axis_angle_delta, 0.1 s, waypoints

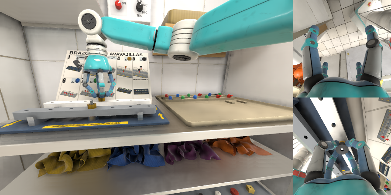R 533 -112 70, -2 0 -100, -6 -100 0, 25, tips 0 -19 124, 20 0 123, 0 20 123, -19 0 123. L 297 340 128, 0 0 -100, 0 -100 0, 126, tips 0 73 123, 73 0 123, 0 -73 123, -73 0 123. Base. Head -34 12. Camera 155 -52 128, 81 -55 -20, -56 -83 0

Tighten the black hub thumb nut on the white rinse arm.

right position: 0.0 0.0 0.0; rotation: -0.03 -0.03 -1.00 5.5; gripper: 2.2; thumb: 0.0 -0.1 0.0; index: -0.1 0.0 0.0; middle: 0.0 -0.1 0.0; ring: 0.1 0.0 0.0
left position: 0.0 0.0 0.0; rotation: 0.00 -0.99 -0.11 0.2
base: 0.0 0.0 0.0
head: 0.8 0.3
